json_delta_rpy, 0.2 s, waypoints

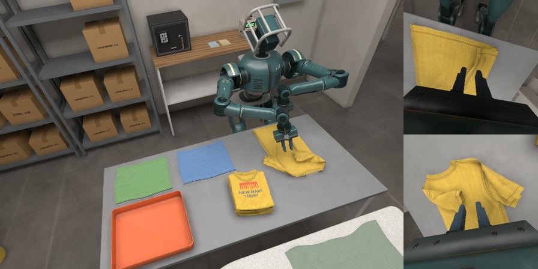R 529 -71 891, 23 18 -96, -15 -96 -22, 24. L 307 20 891, 0 9 -100, -2 100 9, 22. Base. Camera 1247 -665 1818, -72 14 -68, 27 96 -9

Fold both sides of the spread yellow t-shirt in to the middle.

{"right": {"position": {"x": -2.5, "y": -4.4, "z": 2.0}, "grip": 0.27}, "left": {"position": {"x": 6.4, "y": 3.4, "z": 2.0}, "rotation": {"roll": -0.7, "pitch": -0.2, "yaw": -0.5}, "grip": 0.29}}
